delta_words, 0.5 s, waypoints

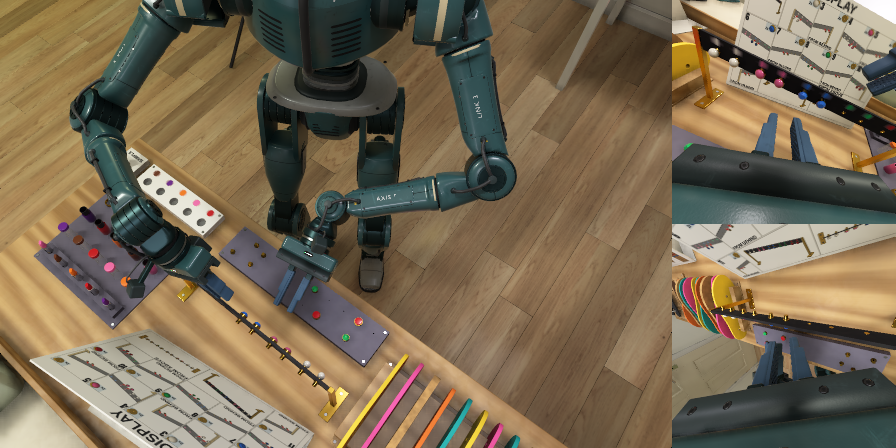R -231 853 332, 47 85 -24, -76 53 39, 17. L -124 930 338, -46 39 -80, -88 -13 45, 20. Base. Camera 1037, -2 88 48, 100 3 0

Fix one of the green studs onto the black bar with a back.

R right 34 down 65 away 88 tipnear 19 cw 10 tipleft 27 L right 75 down 25 near 20 tipaway 33 ccw 13 tipright 9 B500500500
